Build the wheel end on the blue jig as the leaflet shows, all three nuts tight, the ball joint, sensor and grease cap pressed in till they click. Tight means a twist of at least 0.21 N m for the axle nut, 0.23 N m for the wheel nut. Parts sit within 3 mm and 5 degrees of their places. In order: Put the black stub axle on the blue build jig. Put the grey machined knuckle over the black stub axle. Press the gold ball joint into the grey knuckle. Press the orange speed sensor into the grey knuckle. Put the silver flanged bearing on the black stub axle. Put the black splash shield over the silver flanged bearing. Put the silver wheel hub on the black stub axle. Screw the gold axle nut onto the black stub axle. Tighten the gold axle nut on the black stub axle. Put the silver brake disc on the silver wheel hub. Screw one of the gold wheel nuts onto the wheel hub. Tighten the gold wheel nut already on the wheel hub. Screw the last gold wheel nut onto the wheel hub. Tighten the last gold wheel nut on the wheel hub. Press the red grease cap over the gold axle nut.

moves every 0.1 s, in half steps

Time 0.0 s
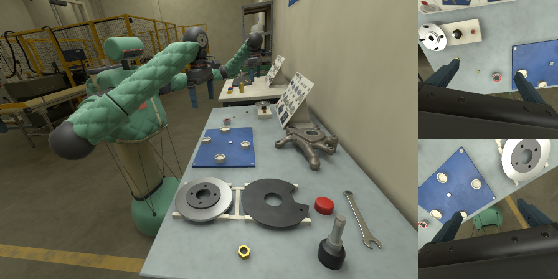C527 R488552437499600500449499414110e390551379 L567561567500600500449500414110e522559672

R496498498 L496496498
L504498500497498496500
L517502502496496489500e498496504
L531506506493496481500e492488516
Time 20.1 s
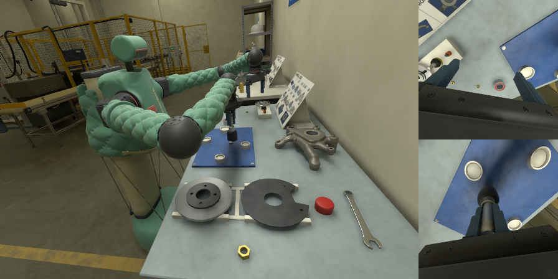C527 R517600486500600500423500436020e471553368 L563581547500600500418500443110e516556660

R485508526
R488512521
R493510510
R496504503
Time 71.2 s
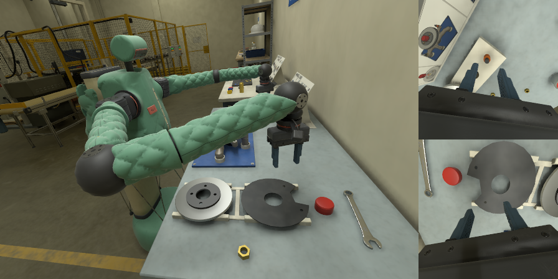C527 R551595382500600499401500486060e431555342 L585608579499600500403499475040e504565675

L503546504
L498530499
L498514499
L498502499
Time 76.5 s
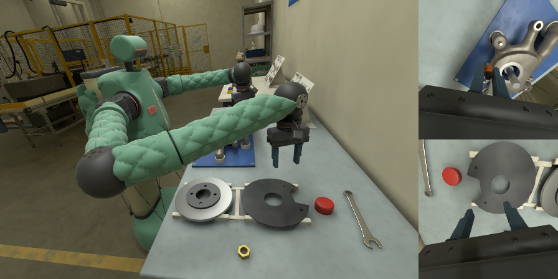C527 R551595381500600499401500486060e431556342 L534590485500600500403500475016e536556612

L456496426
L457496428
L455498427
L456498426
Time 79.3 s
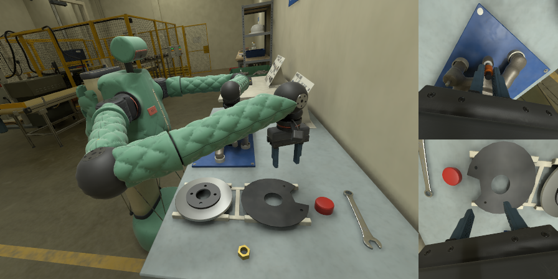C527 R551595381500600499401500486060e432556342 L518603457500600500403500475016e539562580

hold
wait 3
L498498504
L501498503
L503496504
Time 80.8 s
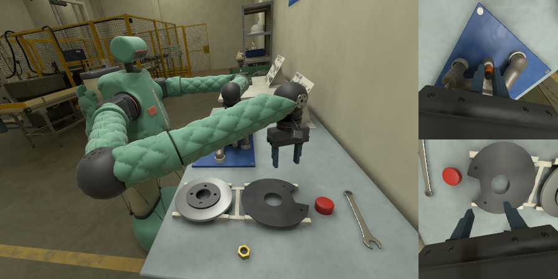C527 R551595381500600499401500486060e432556342 L518605457500600500403500475016e539563581

L498504504
L498504504
L498504504
L499504502
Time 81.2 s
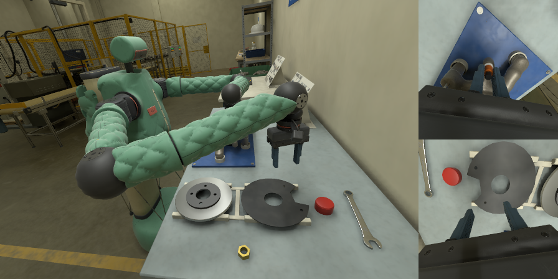C527 R551595381500600499401500486060e432556342 L518607457500600499403500475016e538564581

L499504502
L496504503
L498504504
L498504504
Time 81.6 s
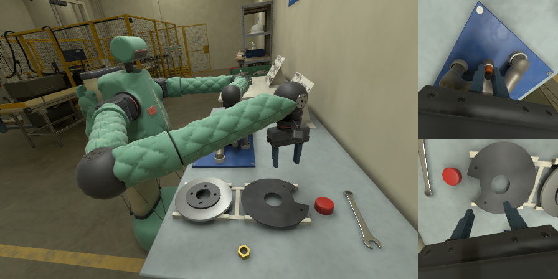C527 R551595381500600499401500486060e432556342 L518608457500600500403500475016e538565581

L498496504
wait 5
L498498504
hold
L498500504
L499502502
L499504502
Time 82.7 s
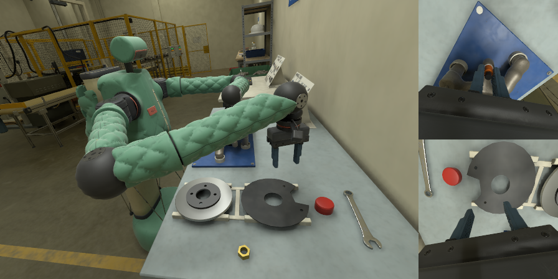C527 R551595381500600499401500486060e432556342 L518608457500600500403500475016e538565581

L499506502
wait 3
L499504502
L498502504
L498500504
L498498504
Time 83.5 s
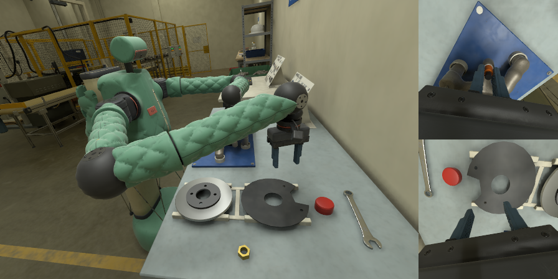C527 R551595381500600499401500486060e432556342 L518608457500600500403500475016e538565581

L498496504
L498494504
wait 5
L498496504
hold
hold
hold
L498496504500500500529
hold
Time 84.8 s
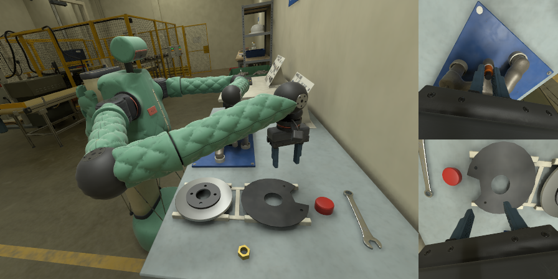C527 R551595381500600499401500486060e432556342 L518608457500600500403500475016e538565581

hold
hold
hold
hold
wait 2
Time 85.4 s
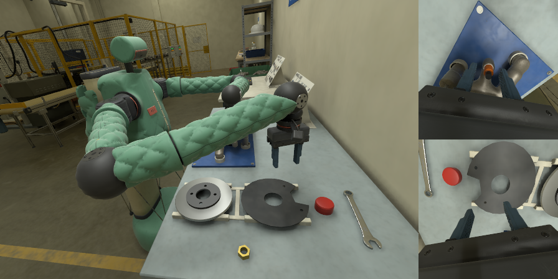C527 R551595381500600499401500486060e432556342 L518608457500600500403500475045e538565581

L497474501500500500537
L496448500
L498426499
L499414502
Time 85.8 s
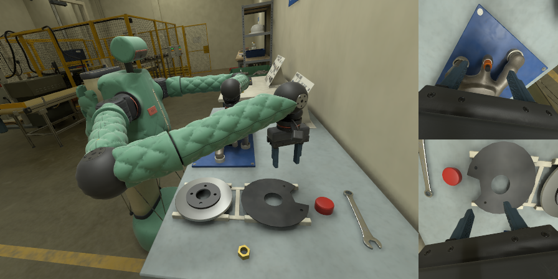C527 R551595381500600499401500486060e432556342 L518599457500600500403500475082e539560580

L500414509
L500424518e499456506
L499450539e498440532
L497470561e497450556
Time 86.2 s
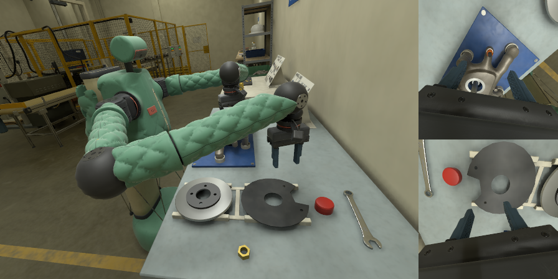C527 R551595381500600499401500486060e432556342 L518584461500600500403500475082e538548584

L493488579
L492496587
L495500589
L499498590e490508582
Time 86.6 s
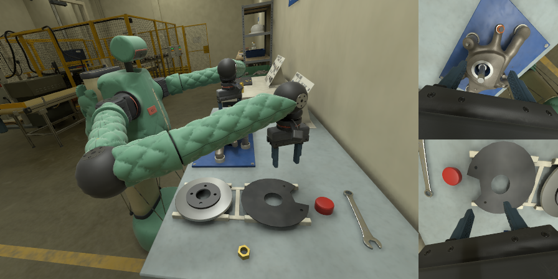C527 R551595381500600499401500486060e432556342 L517583478500600499403500475082e537547601

L497500590
L495500589
L494498590
L495500593
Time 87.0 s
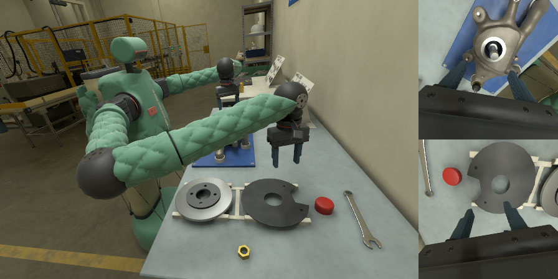C527 R551595381500600499401500486060e432557342 L517583497500600499403500475082e533548621

L495500589
L496500587e472508582
L496500587
L497498590
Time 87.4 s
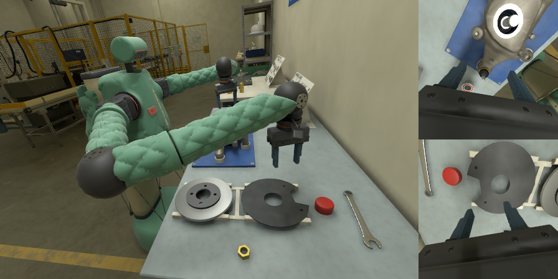C527 R551595381500600499401500486060e432557342 L516584516500600499403500475082e527549640

L496498591
L494496590
L496502587
L497510585e449512578
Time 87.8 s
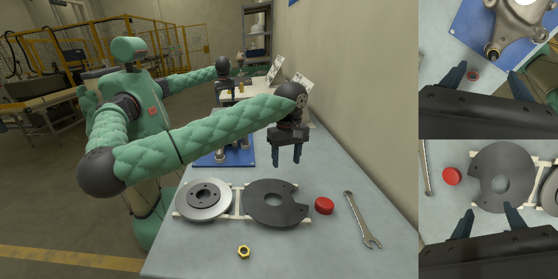C527 R551595381500600499401500486060e432557342 L515584535500600499403500475082e516552659

L500520584
L500528582
L500532580
L499534577
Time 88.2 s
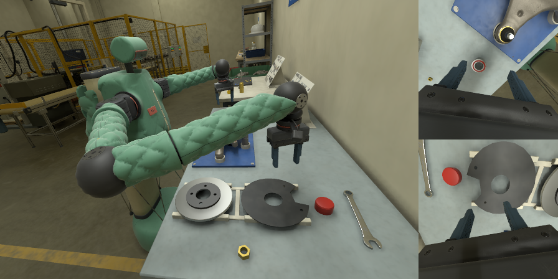C527 R551595381500600499401500486060e432557342 L516590553500600499403500475082e503556677

L498536572501500498500
L499542566
L502556547e459520536
L500570529
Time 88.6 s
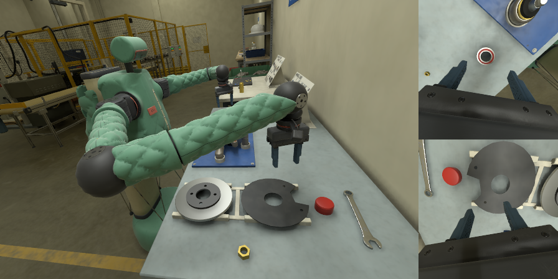C527 R551595382500600499401500487060e432556342 L516600566500600500403500475082e490560689

L498558513
L498540504
L498516499
hold
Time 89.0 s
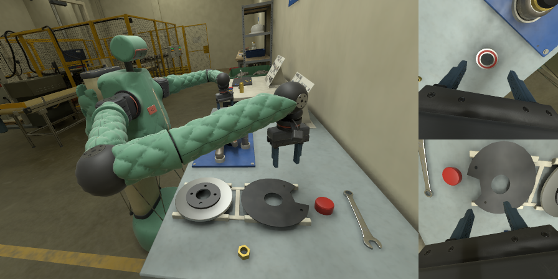C527 R551595382500600499401500486060e432556342 L516610568500600500403500475082e488564691

L497496501
hold
L499500502
L499508502
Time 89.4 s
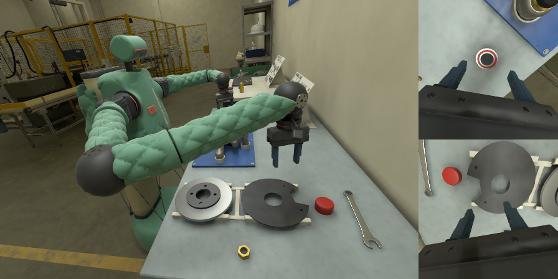C527 R551595382500600499401500486060e432556342 L516610568501600500403500475082e488564691

L499518502
L499528502
L499534502
L498538504
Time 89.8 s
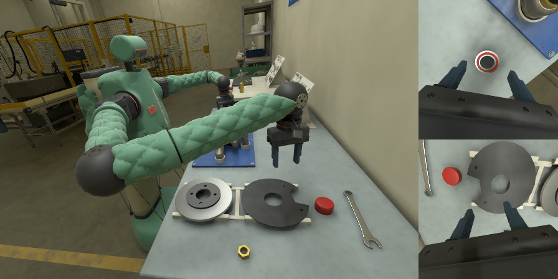C527 R551595382500600499401500486060e432556342 L516616568500600500403500475082e487566691

L500538504
L501538503
L501536503
L499526502499502502500
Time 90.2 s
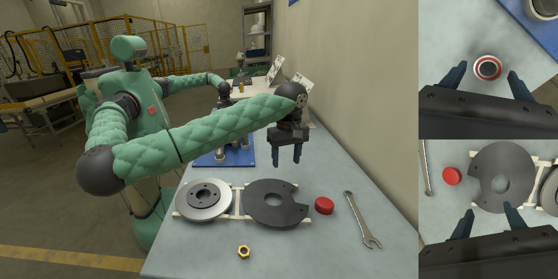C527 R551595382500600499401500486060e432556342 L516625569500600500403500475082e486569691

L499518502e506502496
L497508501500500500500
hold
hold
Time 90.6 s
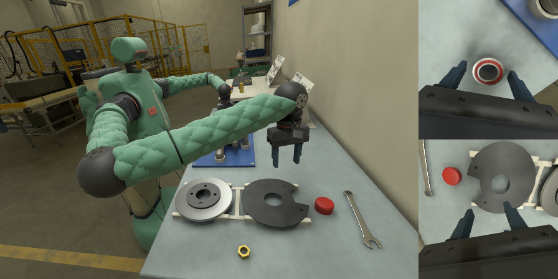C527 R551595382500600499401500486060e432557342 L516628569500600500403500475082e487569691

hold
L497498501500500500460
L498498499500500500460
L498498499500500500460
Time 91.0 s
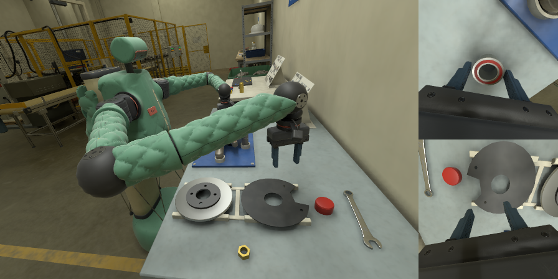C527 R551595382500600499401500486060e432557342 L516628569500600500403500475059e487569691

L498498499500500500460
L500498500500500500490
L499498502500500500490
L499498502500500500490
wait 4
L498480499
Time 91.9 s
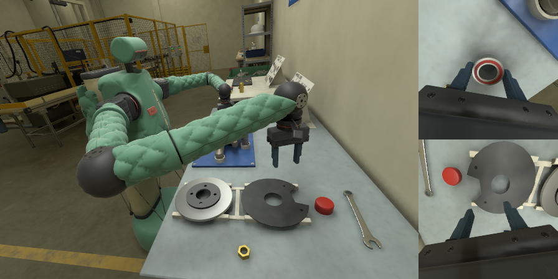C527 R551595382500600499401500486060e432557342 L516628569500600500403500475059e487569691

L499462497
L498444495
L496432494
L495426496
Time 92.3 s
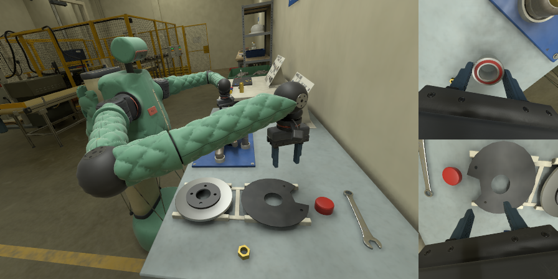C527 R551595382500600499401500486060e432557342 L516617568500600500403500475059e488566690

L495430496
L496428498
L497428496
L497432492499500497500e518474486
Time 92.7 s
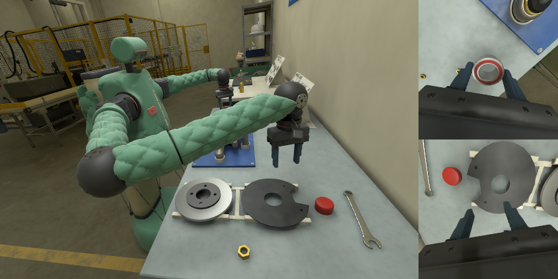C527 R551595382500600499401500486060e432557342 L516603567500600500403499475059e490562689

L499438484
L498448468
L497458452
L498462444
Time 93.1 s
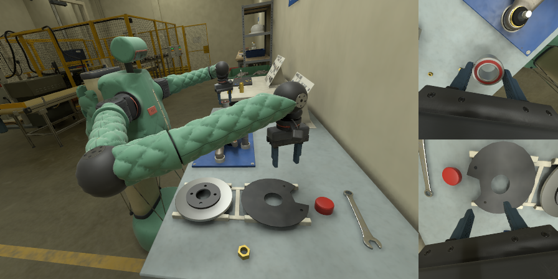C527 R551595382500600499401500487060e432557342 L516592560501600500403501475059e497557683

L498462444
L497462445e552482443
L497464445
L497466445
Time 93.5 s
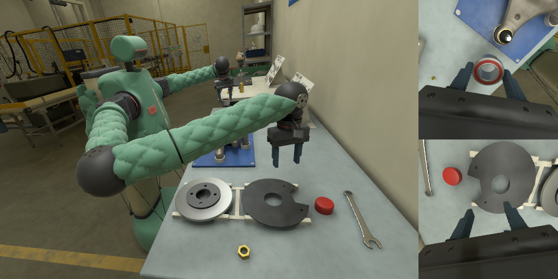C527 R551595381500600499401500486060e432556342 L516584548501600500403501475059e508552671

L498470444
L499478442
L499488437e544492432
L498494435
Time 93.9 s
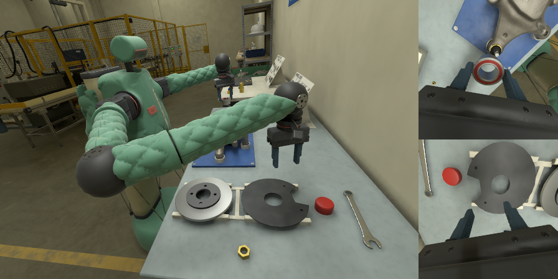C527 R551595381500600499401500486060e432556342 L516581535501600500403501475059e517550658

L497492432
L497490432
L497494432
L495496436e532496429
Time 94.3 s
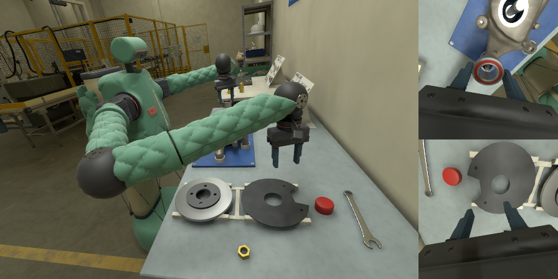C527 R551595381500600499401500486060e432557342 L516580519500600500403500475059e525548642

L495496436
L495496436
L495498436
L496496434
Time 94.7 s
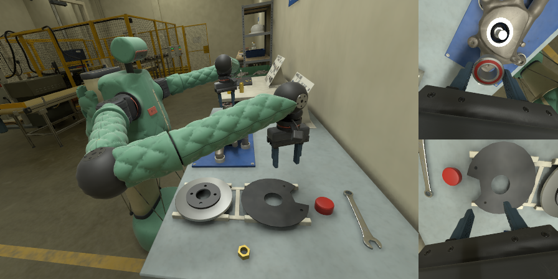C527 R551595381500600499401500486060e432557342 L515580504501600500403501475059e531547627

L498496435e521498428
L496500443
L497508452
L497530470
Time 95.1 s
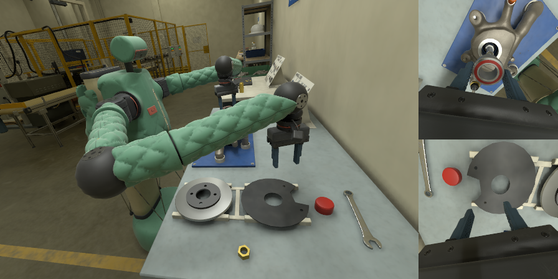C527 R551595381500600499401500486060e432556342 L515582491501600500403501475059e535546614

L499548488
L498558499
L498558504
L498544504e502530501
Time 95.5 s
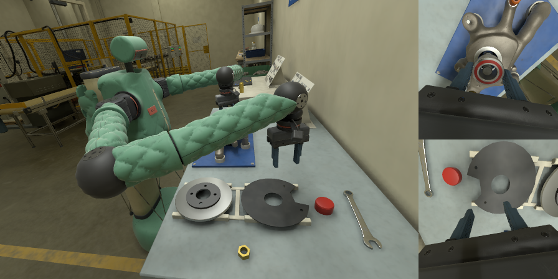C527 R551595382500600499401500486060e432556342 L515594489501600500403501475059e536553612

Re513506506 L499528502
L499510502e501510498
hold
L499490502
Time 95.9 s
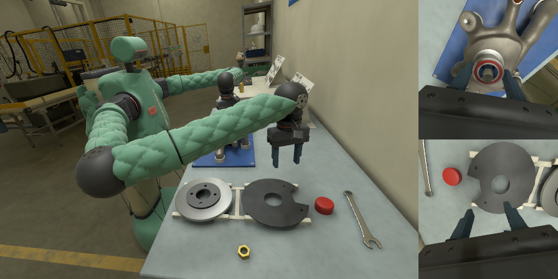C527 R551595381500600499401500487060e431555342 L516598489501600500403501475059e536555613

hold
hold
hold
L496496503
L496500503
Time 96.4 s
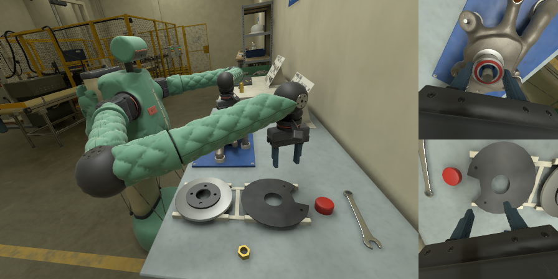C527 R551595381500600499401500486060e431556342 L515598489501600500403501475059e536555613

L498502504
L497502505
L497502505
L496504503
